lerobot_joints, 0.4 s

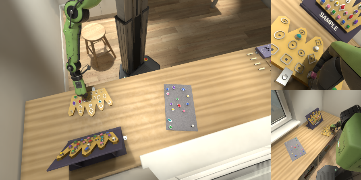R joints -40 49 46 14 68, 81 -650 27, -8 -9 -99, 86 -51 -2, 9, tips 16 29 124, 16 61 124, 7 45 63, -10 43 56. Torso joints 847. Base. Camera 579 -661 882, -29 30 -91, 71 71 0
{"j1.pos": -39.8, "j2.pos": 49.2, "j3.pos": 45.7, "j4.pos": 14.4, "j5.pos": 67.5, "grip.pos": 9, "thumb_x.pos": 15.7, "thumb_y.pos": 29.1, "thumb_z.pos": 124.2, "index_x.pos": 16.1, "index_y.pos": 60.7, "index_z.pos": 124.2, "middle_x.pos": 6.7, "middle_y.pos": 45.1, "middle_z.pos": 62.5, "ring_x.pos": -9.9, "ring_y.pos": 43.1, "ring_z.pos": 55.9, "t1.pos": 847.4, "forward.pos": 0.0, "left.pos": 0.0, "turn_left.pos": 0.0}

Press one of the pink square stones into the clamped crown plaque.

{"j1.pos": -41.3, "j2.pos": 50.0, "j3.pos": 47.0, "j4.pos": 14.4, "j5.pos": 69.1, "grip.pos": 14, "thumb_x.pos": 15.2, "thumb_y.pos": 26.6, "thumb_z.pos": 124.4, "index_x.pos": 14.9, "index_y.pos": 63.9, "index_z.pos": 125.2, "middle_x.pos": 6.6, "middle_y.pos": 45.1, "middle_z.pos": 62.5, "ring_x.pos": -9.9, "ring_y.pos": 42.3, "ring_z.pos": 56.4, "t1.pos": 847.4, "forward.pos": 0.1, "left.pos": -0.1, "turn_left.pos": 0.0}
